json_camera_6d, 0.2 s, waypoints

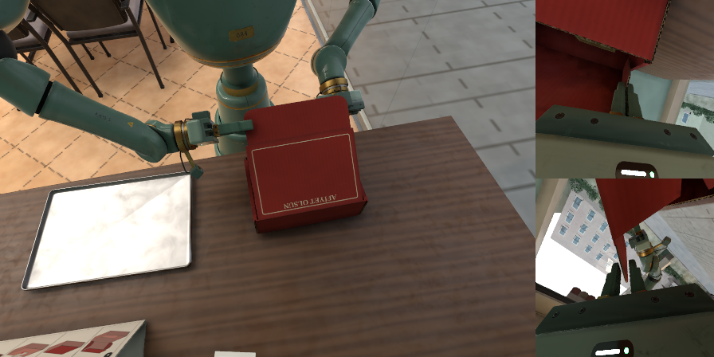R -45 -116 619, 98 -17 5, -6 -9 99, 16. L 191 -85 678, 20 98 -9, 97 -18 13, 2. Base. Camera 1482, -5 -50 -86
{"right": {"position": [-0.045, -0.116, 0.619], "rotation": [0.168, 0.981, 0.096, -0.064, -0.086, 0.994], "gripper": 0.016}, "left": {"position": [0.191, -0.085, 0.678], "rotation": [-0.110, 0.115, 0.987, 0.974, -0.183, 0.130], "gripper": 0.002}, "base": [0.000, 0.000, 0.000]}

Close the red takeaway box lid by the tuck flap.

{"right": {"position": [-0.045, -0.116, 0.619], "rotation": [0.172, 0.980, 0.096, -0.069, -0.085, 0.994], "gripper": 0.002}, "left": {"position": [0.192, -0.086, 0.679], "rotation": [-0.114, 0.110, 0.987, 0.974, -0.185, 0.133], "gripper": 0.004}, "base": [-0.001, 0.001, 0.000]}
